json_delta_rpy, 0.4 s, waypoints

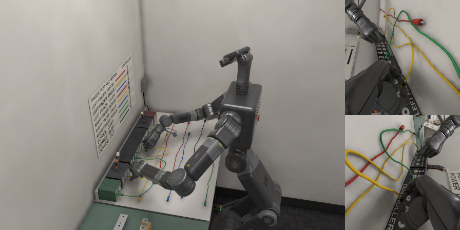R 552 5 34, 63 8 -77, -13 99 0, 2, tips 17 35 106, 18 57 108, 7 45 62, -10 43 56, -22 42 50. L 521 273 34, 62 9 -78, -8 100 6, 1, tips 19 -35 106, 19 -57 108, 6 -45 62, -10 -43 55, -22 -42 51. Base. Camera -180 1482 1296, 29 -80 -53, -94 -34 -1

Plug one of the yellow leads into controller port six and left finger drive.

{"right": {"position": {"x": 7.3, "y": 1.0, "z": 0.5}, "rotation": {"roll": 0.1, "pitch": 0.0, "yaw": 0.0}, "grip": 0.01, "thumb": {"thumb_x": 1.0, "thumb_y": 9.2, "thumb_z": -5.0}, "index": {"index_x": 2.0, "index_y": -9.9, "index_z": -6.0}, "middle": {"middle_x": 0.0, "middle_y": -0.7, "middle_z": 0.2}, "ring": {"ring_x": -0.3, "ring_y": -0.2, "ring_z": 0.0}, "little": {"little_x": 0.6, "little_y": -0.5, "little_z": -0.4}}, "left": {"position": {"x": 7.6, "y": 1.0, "z": 0.9}, "grip": 0.00, "thumb": {"thumb_x": 0.3, "thumb_y": -10.1, "thumb_z": -5.7}, "index": {"index_x": 1.9, "index_y": 9.7, "index_z": -5.8}, "middle": {"middle_x": 0.0, "middle_y": 0.5, "middle_z": 0.2}, "ring": {"ring_x": -0.3, "ring_y": 0.7, "ring_z": 0.1}, "little": {"little_x": 0.3, "little_y": 0.0, "little_z": 0.2}}, "base": {"forward": 0.1, "left": 0.0, "turn_left": 0.0}}
